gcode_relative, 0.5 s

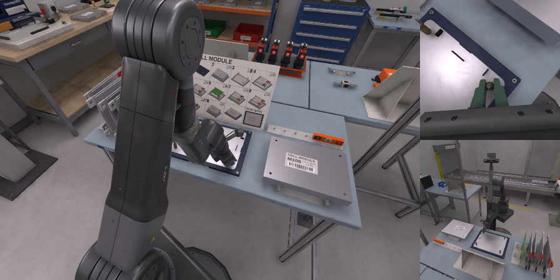R 118 -473 27, -18 -39 -90, -91 42 0, 13. Base. Head -50 48. Camera -119 -63 667, 43 -51 -74, -77 -64 0

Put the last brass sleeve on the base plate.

G91 G1 X-0.3 Y-0.1 Z-0.1 A-0.1 B0.1 C0.1 S28.0
